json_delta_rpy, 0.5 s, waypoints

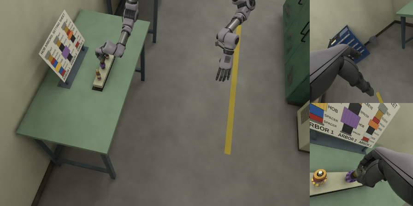R 398 -394 160, 0 0 -100, -52 -86 0, 20, tips 11 29 124, 22 65 126, 5 63 124, -12 43 56, -28 40 51. L 408 432 305, 0 0 -100, -100 0 0, 96, tips 15 12 123, 26 -105 124, 5 -106 125, -16 -106 122, -40 -102 103. Base. Camera 1511 223 1677, -49 -9 -87, -23 97 3

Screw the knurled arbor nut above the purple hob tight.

{"right": {"position": {"x": 0.7, "y": -0.3, "z": 4.6}, "rotation": {"roll": 0.0, "pitch": 0.0, "yaw": -0.5}, "grip": 0.23, "thumb": {"thumb_x": -1.2, "thumb_y": -0.7, "thumb_z": -0.6}, "index": {"index_x": 0.0, "index_y": 1.1, "index_z": 0.1}, "middle": {"middle_x": 0.0, "middle_y": 1.3, "middle_z": -0.5}, "ring": {"ring_x": 0.1, "ring_y": 0.2, "ring_z": 0.1}, "little": {"little_x": 0.4, "little_y": -0.7, "little_z": 0.7}}, "left": {"position": {"x": 0.2, "y": -0.4, "z": -0.1}}, "base": {"forward": -0.1, "left": 0.0, "turn_left": 0.0}}
